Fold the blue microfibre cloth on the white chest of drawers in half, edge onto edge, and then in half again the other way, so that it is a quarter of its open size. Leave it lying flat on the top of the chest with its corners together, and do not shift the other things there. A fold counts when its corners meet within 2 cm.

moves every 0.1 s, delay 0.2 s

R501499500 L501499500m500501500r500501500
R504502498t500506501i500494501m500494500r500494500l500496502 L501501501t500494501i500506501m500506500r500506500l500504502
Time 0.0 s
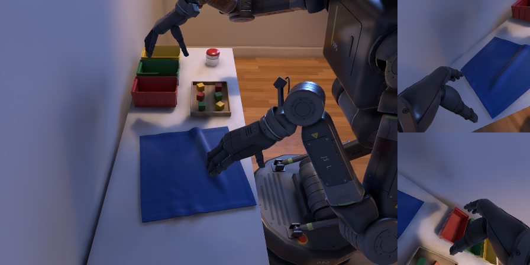C545 R474612454500600500400500499096t515488623i521606624m504606625r487607622l472604602e538598513 L522628353500600500600500501096t515512623i521394624m504394625r487393622l472396602e588633314

R510507493500499500500t500511501i500489501m500488500r500488500l500491504 L502504501500499500500t500489501i500511501m500512500r500512500l500509504e505498495
R517514488500498500500t500511501i500488501m500488500r500488500 L502508501500498500500t500488501i500512501m500512500r500512500e508496492
R521518483500497500500t500512500i500488500m500488500r500488500 L503510501500497500500t500487500i500512500m500512500r500512500e510496492
R523520482500497500500t500512500i500489500m500488500r500488500l501495503 L503511502500497500500t500488500i500511500m500512500r500512500l501506503e511499496
R524521481500497500500t500512500i500489500m500488500r500488500l501490503 L503511502500497500500t500488500i500511500m500512500r500512500l501510503
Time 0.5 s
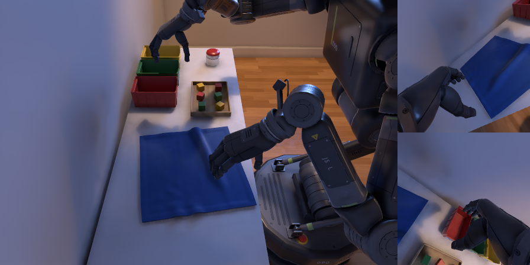C545 R479617449500600500400500497076t515501624i521591626m504593625r488593622l472596606e540601513 L522631353500600500600500503075t515498624i521409626m504408625r488407622l472404606e591632311

R524521481500497500500t500512500i500489500m500488500r500488500l501485503 L503512502500497501500t500488500i500511500m500512500r500512500l501515502
R524521481500497500500t500511500i500489500m500488500r500488500l500485501 L503512502500497500500t500489500i500511500m500512500r500512500l500514501
R524520481500497500500t500510500i500495500m500495500r500495500l500488500 L503512502500497500500t500491500i500505500m500505500r500505500l500511500
R524521481500497500500t500502500i500494500m500495500r500495500l500497500 L502511502500497500500t500498500i500506500m500505500r500505500l500505500
R523521481500497500500t500502500m500497500l500497500 L503512502500497500500t500498500l500503500
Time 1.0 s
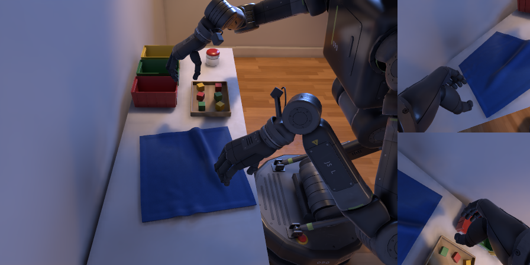C545 R491628439500600500400500491041t515519624i521575626m504575625r488575622l473577609e542609510 L524637354500600500600500509041t515481624i521425626m504426625r488425622l473423609e596633312

R524521481500497500500i500498500m500499500 L503512502500497500500i500503500m500501500
R524521482500497500500t501511498i500495499m500497499 L503512502500497500500t500490498i500505499m500503499
R524521482500497500500t500501500i500499500m500499500 L503512502500497501500t500498500i500501500m500501500
R523520481499497500500t500506499i500496499m500497499 L503512502500497501500i500499500
R524520481499497500500t499497500i500502500m500500501 L503511502500497500500
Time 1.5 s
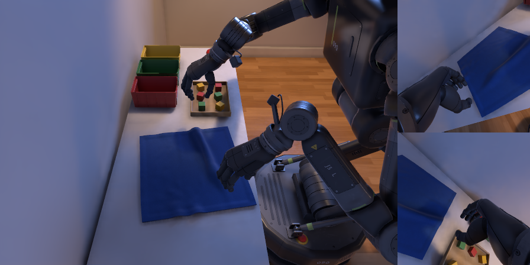C545 R502639429500600500401500486030t516526624i521569625m504571625r488572622l473574609e545617505 L525644354500600500599500514029t515474624i521431625m504429625r488428622l473426609e601635314

R523519482500497500500t500498500e505511491 L503510502500497500500
R520518485500497500500e504509491 L503510502499497500500
R515513488500498500500t500498501e503507493 L502508502
R512509492 L501505501500499500500
R507505495500499500500
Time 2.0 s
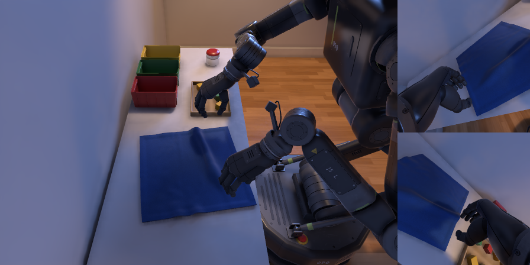C545 R512649420500600500402500482034t515523624i521571625m504571626r488572622l473574609e548622500 L526649355500600500598500519034t515477624i521429625m504429625r488428622l473426609e605637316

L501500500
hold
hold
L501499501
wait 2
R501498502
hold
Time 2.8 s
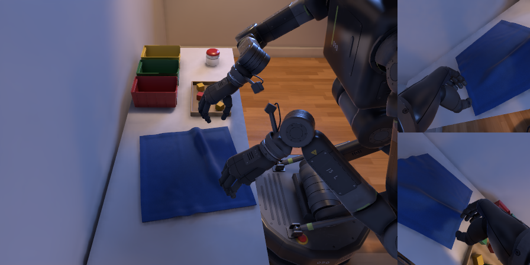C545 R513650419500600500402500481034t515522625i521571625m504571626r488572622l473574609e548623500 L526650355500600500598500519034t515477624i521429625m504429625r488428622l473426609e606637316

Rm500500499
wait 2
R501500500 L501500501
R503506501 L503506501
R507514501 L506514502
R511522503 L510522503
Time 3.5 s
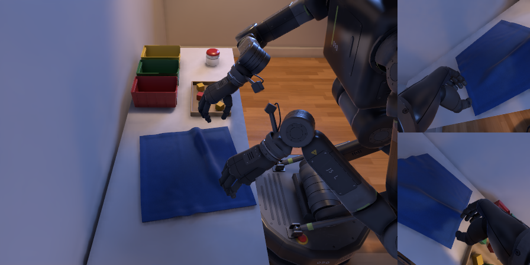C545 R514651419500600500402500481034t515522625i521571625m504571625r488572622l473574609e549623500 L526651355500600500598500519034t515477624i521429625m504429625r488428622l473426609e607637316

R512526503 L512526503
R511524503 L511524503
R508520501 L508519503
R505514501 L504514502
R502512501 L502512501
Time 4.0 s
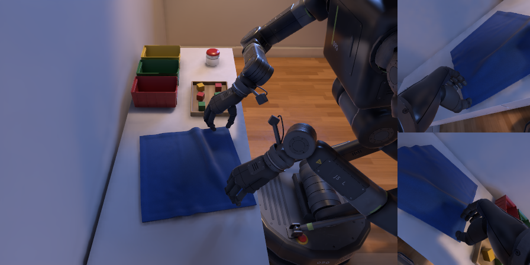C545 R519662420500600500402500481034t515522625i521571625m504571625r488572622l473574609e555628502 L531662356500600500598500519034t515477624i521429625m504429625r488428622l473426609e617636317

R501510501e502501502 L501510500
R500509501e501500501 L501509500
R500506501 L501507500
Rm500501501
hold
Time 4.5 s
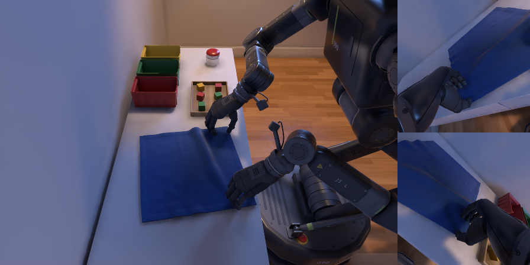C545 R519666420499600500402499481034t515522624i521571625m504571625r488572622l473574609e556628503 L531666356499600500598501519034t515477624i521429625m504429625r488428622l473426609e620636318

hold
R500504501 L500504500
R500502501t500503500i500498501m500498501r500497500l500498500 L500503500t500498500i500503500m500502500r500503500l500502500
Rt500505500i500496500m500496500r500495500l500495500 Lt500496500i500505500m500504500r500505500l500505500
R500502501i500495500m500495500r500495500 L501502500t500495500m500504500r500505500
Rt500505500i500494500m500495500r500495500l500495500 Lt500495500i500505500m500504500r500505500l500505500
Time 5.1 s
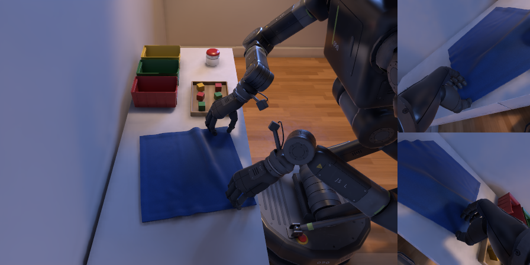C545 R519666420500600500402500481031t515523625i521570626m504570625r488569622l472572609e556629503 L531666356499600500598501519032t515477624i521430625m504431625r488431622l473428609e619636318

Rt500505500i500495500m500495500r500495500l500495500 Lt500495500i500505500m500504500r500505500l500505500
Rt500505500i500494500m500495500r500495500l500495500 Lt500495500i500505500m500504501r500505500l500505500
Rt500506500i500494500m500495500r500495500l500495500 Lt500495500i500506500m500504501r500505500l500505500
Rt500506500i500494500m500495500r500495500l500494500 Lt500495500i500506500m500504500r500505500l500505500
Rt500506499i500494499m500495500r500495500l500495500 Lt500495500i500506500m500505500r500505500l500505500
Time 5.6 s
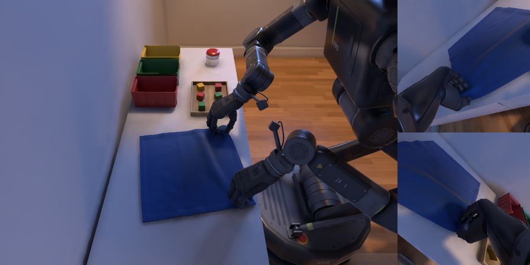C545 R519666420500600500402499481018t515529625i521562626m504562625r488562622l472564609e556629503 L531666356499600500598501519019t515471625i521437626m504437625r488438622l472436609e619636318

Rt500507499i500493499m500495500r500494500l500494500 Lt500495500i500507500m500505500r500505500l500506500
Rt500506500i500494500m500495500r500494500l500494500 Lt500494499i500507499m500505500r500505500l500506500
Rt500505500m500495500r500494500l500494500 Lt500494499i500508499m500505500r500505500l500506500
Rt500501500i500494500m500495500r500494500l501494500 Lt500494500i500507499m500505500r500506500l500506500
Rt500501499i500493499m500494500r500494500l501495500 Li500506499m500505500r500506500l500506500
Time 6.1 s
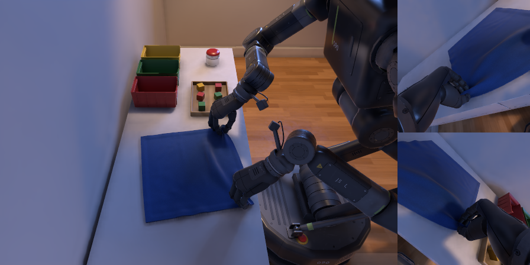C545 R519666420499600500402499481006t515534625i521554626m504556626r488553622l472554610e556629503 L531666356499600500598501519005t515465624i521446626m504444625r488446622l472445609e619636318

Rt500505499i500495499m500498499 Li500502499m500505500r500505500
Rt500512497i499496498m500498498 Lt500498499m500506500
Rt501518495i499495498m500497498 Lm500506499
Rt501521494i499492497m500495498 Lt500491498i499505499m500502499
Rt501519494 Lt501485496i499507498m500502498
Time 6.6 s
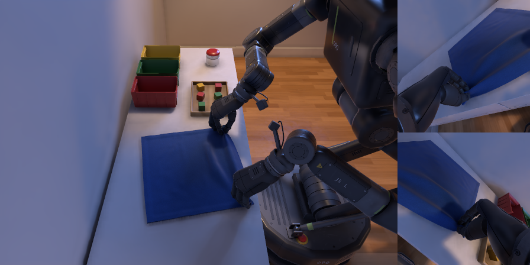C545 R519666420500600500402500481002t515535625i521552626m504553625r487547622l473549610e556629503 L531666356499600500598501519002t515465625i521447626m504450626r487453622l472451609e619636318

Lt502480493i499510496m500503497
Ri499490496 Lt502480493i499510496
hold
hold
R496494500500501500500 L497495499
R492486499 L492487498
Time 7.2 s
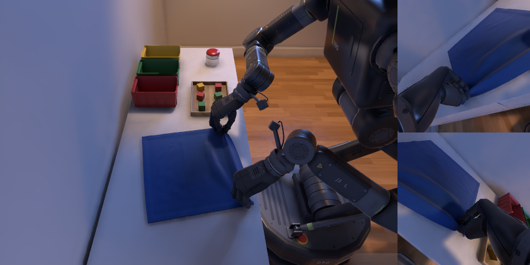C545 R519666420500600500402500481001t515536625i521552626m503552625r488547622l473549610e556629503 L531666356499600500598501519000t515463625i521447626m504448625r487453622l472451609e619636318

R486475498500501500500 L486475497500501500500e476500494
R482468497500501500500 L481468497e467499493
R475466495500501500500 L474466495500501500500e459500495
R469469494 L468469493
R464472493 L463471492
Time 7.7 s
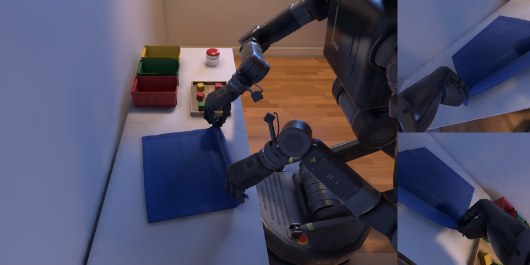C545 R512654419500600500402500483001t515536625i521552626m503552625r488547622l473549610e550624499 L524655355500600500598500518000t515463625i521447626m503448625r487453622l472451609e607636316

R462473493e478480487 L461473493
R467477494 L465477494
R473481496 L472481495
R483487497 L483487497
R491492499 L491492498
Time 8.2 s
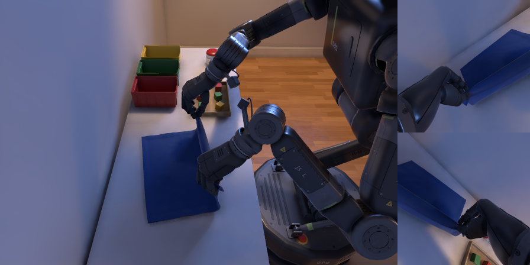C545 R494642416500600500402500483001t515536625i521552626m503552625r488547622l473549610e540616493 L506643352501600501598499518000t515463625i521447626m503448625r487453622l472451609e585635318

R497496500
hold
hold
hold
hold
hold
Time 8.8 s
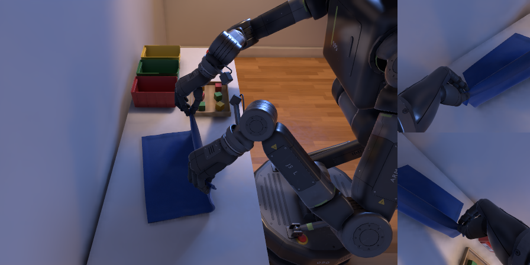C545 R492640415500600500402500483001t515536625i521552626m503552625r488547622l473549610e539615492 L503641351500600500598500518000t515463625i521447626m503448625r487453622l472451609e583634318

L501498501
hold
hold
L501499501
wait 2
R494504499 L494503500
R485508497 L486508498
R475514495500499500500 L477513496499499500500
R469517493500498500500 L470517494
R466520493 L467520494500498501500
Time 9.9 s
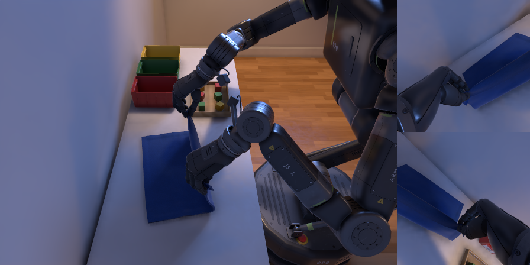C545 R488643414500600500402500483001t515536625i521552626m503552625r488547622l473549609e538615490 L500643351500600500598500518000t515463625i521447626m503448625r487453622l472451609e581634319

R466521492500498501500 L468521494
R470522493 L472522494
R476522494 L476522495
R480521496e498499488 L480521496
R484519497e498498489 L484518497
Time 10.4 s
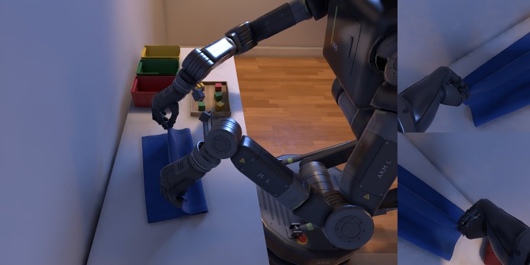C545 R471654411500600501402501480001t515536625i521552626m503552625r488547622l473549610e536615482 L484654348500600500598500520000t515463625i521447626m503448625r487453622l472451609e575634323

R487515498 L487514498
R491510498 L490510498
R495505500 L495505499
hold
R500499501
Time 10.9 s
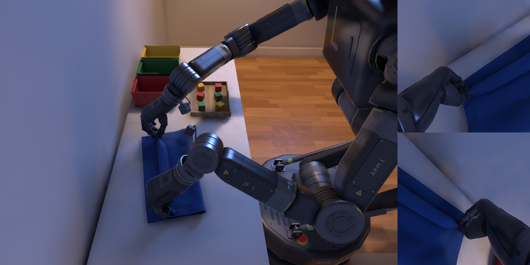C545 R464662409500600501402500480001t515536625i521552626m503552625r488547622l473549610e536614478 L476662346500600500598500520000t515463625i521447626m503448625r487453622l472451609e572634326

hold
hold
Rt501516495i500492497m501498499r500502500l499501500 Lt502484495i500508497m501503499r500498500l500499500
Rt500505497i500502499m501505500r499510501l498507501 Lt501495498i500499499m500495500r499490501l499493500
Rt500494499i500512500m500512500r500515500l498520501 Lt500507499i500488500m500489499r500486500l499482501
Rt499489500i499514501m500512500r500515500 Lt500512499i500486500m500489499r500485500l500479500
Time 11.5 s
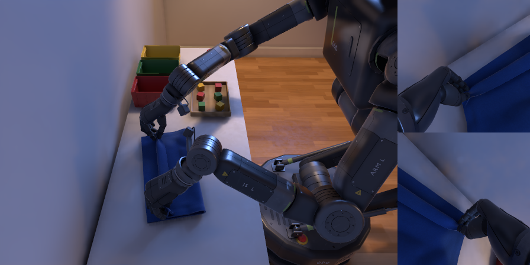C545 R464662409500600501402500480001t516536625i521552626m504553625r487548622l472550609e536614478 L476663346500600500598500520001t515463625i521447626m504448626r487452622l472450609e573635326

Rt500488500i500514499m500512500r501509499l502512499 Lt500514500i500487499m500488500r501491499l501488499
Rt500493500i500507499m500506500r500508500l502505499 Lt500507500i500494499m500493500r500492500l502495499
Rt500498500i500502499r500505500 Lm500496500r500495500
hold
R498498500499500502500t500499500i500501500m500501500r500502500l500501499 L497498500499500502500t500501500r500498500l500499500
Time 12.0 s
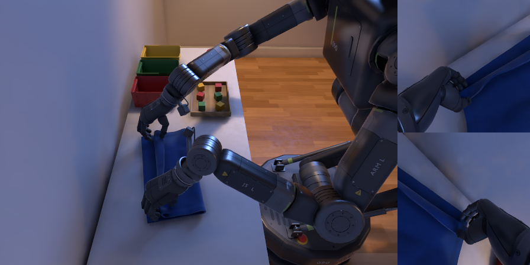C545 R464662409500600501402500480028t515526624i521569625m504568625r488567622l472570610e536614478 L476663346500600500598500520028t515475624i521432625m504432625r488434622l472430609e573635325

R493497499498500507500i500501500 L492497499498500507500l500499500
R489497498497500511500l500501500 L488496499497500511500
R487496497497500513500 L487496498497500513500
R486496496496500514500 L486495497497500514500
R486496497496500514500 L486495497497500514500
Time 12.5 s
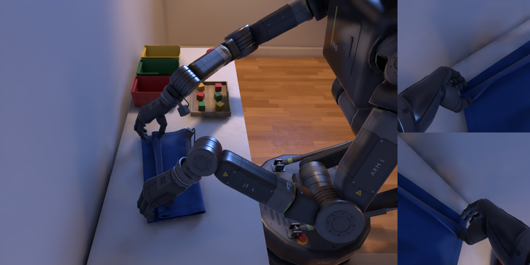C545 R460662409489599498403489480030t515525624i521569625m504569625r487569622l472571609e537616479 L472662345490599498597511520029t515476624i521431625m504432625r487431622l473429609e574636326

R490491498497500512500 L490490498497500512500
R497482500499500507500 L497482500498499507500
R504472503499500504500 L503473501499499504500
R510466507e496492515 L508468502
R512470511t500498500i500502500m500502500r500503500l500502500 L509472502499504500500t500505500i500494500m500494500r500494500l500494500
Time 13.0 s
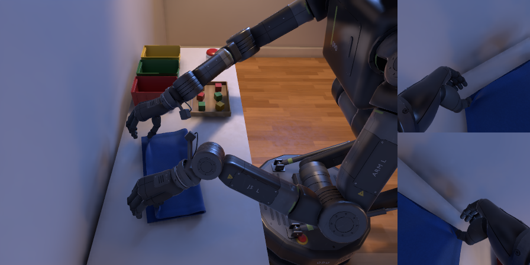C545 R454657407472596494406471480030t515524624i521569625m504569625r487569622l472572609e538617480 L467657344472596494594529520029t515476624i521431625m504432625r487431622l473429609e576637326

R512479511500500499500 L507483502499511498500
R512488514t500498500i500502500l500502500 L506494501498516497500
R513491518500501499500 L507499502498519496500
R515490521 L507499503498519496500
R516490522500501499500 L507498502498519496500
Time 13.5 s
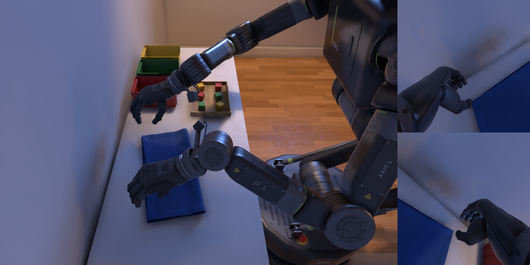C545 R460646412471596494406471481034t515523624i521571625m504571625r487572622l472574609e538615489 L470648345473596496596528504039t515480624i521426625m504426625r487425622l473423609e577632318

R517490522 L507498502498519497500
R516490522 L507498502498520497500
R516490521501500499500 L508499502499519497500
R516490521e505495522 L507499502499519496500
R516490521500501499500e506495522 L507498503498519496500
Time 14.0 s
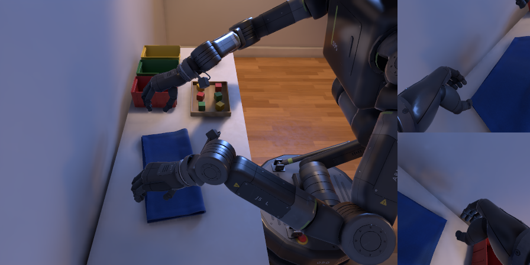C545 R468641423472596494406471482034t515522624i521571625m504571625r487572622l472574609e542616500 L474648346478598501593521470040t515480624i521426625m504426625r487425622l473423609e577623308

R516490522500501499500 L507498503498519497500
R516491522 L507498503498519497500
R516490521 L507499502498519496500
R516490521500500499500 L507498502498519496500
R516490521500501499500 L507499503498519497500
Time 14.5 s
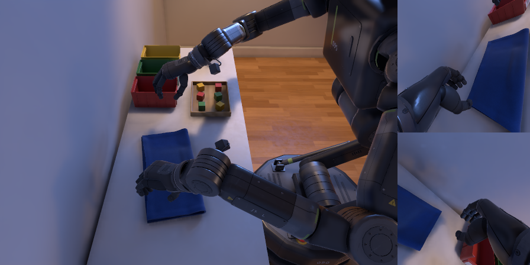C545 R476637433473596495405473483034t515522624i521571625m504571625r487572622l472574609e547614511 L477648347485599503580514441040t515480624i521426625m504426625r487425622l473423609e574617304

R516490522 L507499503498520497500
R516490522500501499500 L507499503498519496500
R516490522 L507498503498519496500
R516490521 L507499503498519496500
R516490521e511489520 L507499502498519497500
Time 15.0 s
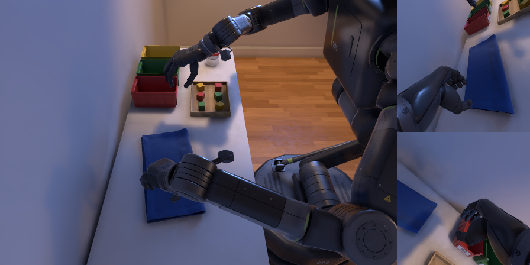C545 R484632444474596496405474484034t515522624i521571625m504571625r487572622l472574609e553611521 L481648348492600503556507418040t515480624i521426625m504426625r487425622l473423609e568614305

R516491521501501499500e511488520 L507499502498518497500
R514491518 L506499503498516497500
R511493514500500499500 L505498502498513498500
R508495510 L504499501499509498500
R506496508 L503499501499506499500
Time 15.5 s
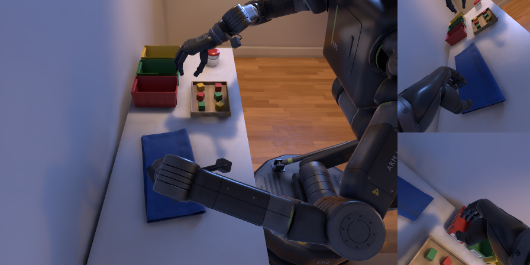C545 R492628453475597496405475485034t515522624i521571625m504571625r487572622l472574609e559607530 L484648349498600501529502404040t515480624i521426625m504426625r487425622l473423609e562612307

R504497505 L502499501499504499500
hold
hold
R501499501 L501499500500500500500
hold
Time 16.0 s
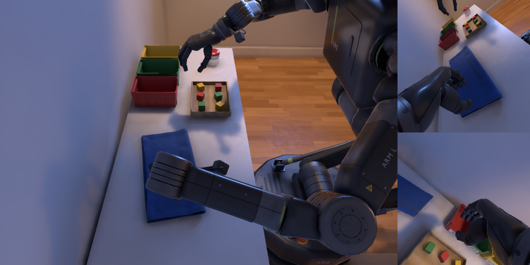C545 R494627456475597496404475484034t515522624i521571625m504571625r487572622l472574609e560605532 L485648349500600500520500402040t515480624i521426625m504426625r487425622l473423609e560611308

L501500500
L500506499
L500513499
L500521499
L500525498
L500524498
L500519499
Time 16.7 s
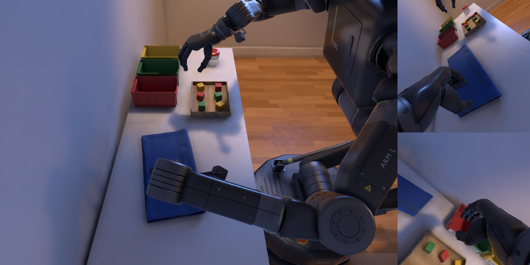C545 R494627456475597496404475484034t515522624i521571625m504571625r487572622l472574609e561605533 L485655348500600500520500402040t515480624i521426625m504426625r487425622l473423609e561614310

L500513500
L500510499
L500509500
L501508500
L501505501
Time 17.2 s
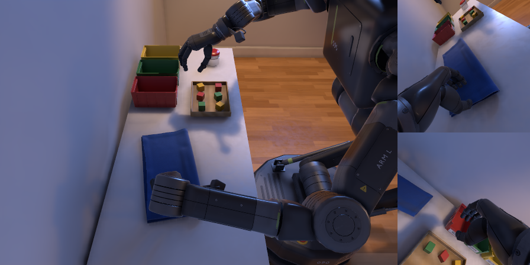C545 R494627456475597496404475484034t515522624i521571625m504571625r487572622l472574609e561605533 L484664348500600500520500402040t515480624i521426625m504426625r487425622l473423609e561616312

hold
Lm500500501
Lt500497501i500501501m500502501r500504500l500502500
Lt500495500i500504500m500504500r500506500l500505500
Li500504500m500505500
Lt500494500i500505500m500505500r500506500l500505500
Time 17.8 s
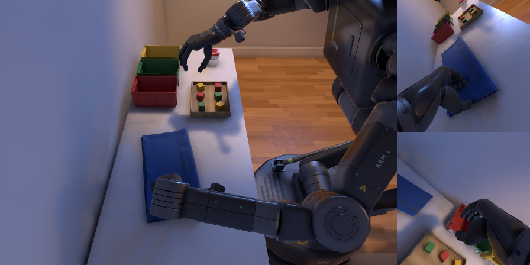C545 R494627456475597496404475484034t515522624i521571625m504571625r487572622l472574609e561605533 L484665348500600500520500402038t515480625i521426625m504427625r487427622l473424609e561616312

Li500504500m500505500r500506500l500505500
Lt500496500i500505500m500505500r500506500l500505500
Lt500494500i500505500m500505500r500506500l500505500
Li500505500m500505500r500506500l500505500
Lt500494500i500505500m500505500r500506499l500505500
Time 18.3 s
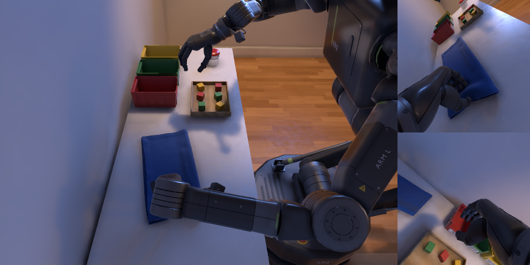C545 R494627456475597496404475484034t515522624i521571625m504571625r487572622l472574609e561605533 L484665348500600500520500402026t515474625i521433625m504434625r487436622l473432609e561616312

Lt500494500i500505500m500505500r500506499l500505500
Lt500494500i500505500m500505500r500506500l500505500
Lt500493500i500506500m500506500r500505500l500505500
Lt500493499i500507499m500506499r500505500l500505500
Lt500492499i500508499m500507499r500506500l500505500
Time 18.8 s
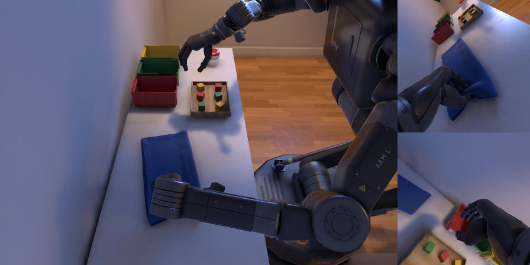C545 R494627456475597496404475484034t515522624i521571625m504571625r487572622l472574609e561605533 L484665348500600500520500402013t515467625i521439626m504440626r487445622l472440609e561616312

Lt501497499i500508499m500507499r500505500l500506500
Li500506499r500504500l500506500
Lt501491497m501503498r500501499l500503500
Lt501484496i499507497m501503498
Lt502479494i499509496m501505497
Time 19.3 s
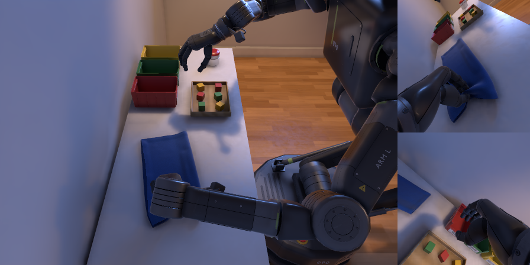C545 R494627456475597496404475484034t515522624i521571625m504571625r487572622l472574609e561605533 L484665348500600500520500402007t515467625i522444626m503445626r487452622l472449610e561616312

Lt502480494i499510496
hold
hold
L501494503
L500485507
L498474513
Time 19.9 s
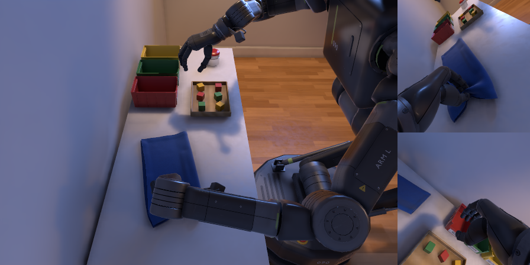C545 R494627456475597496404475484034t515522624i521571625m504571625r487572622l472574609e561605533 L484665348500600500520500402005t515463625i521443626m504444626r487451621l472449609e561616312

R501498500 L496467518500501500500
L495466526e486491503
L494468533
L493471538
L492472540
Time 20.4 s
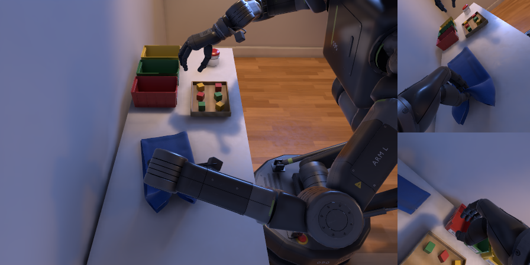C545 R494627456475597496404475484034t515522624i521571625m504571625r487572622l472574609e560606533 L482651359500600500519500402005t515463625i522443626m504444626r487451621l472449609e556613313

L493477536
L495481528
L497487519
L499493510
L500497504
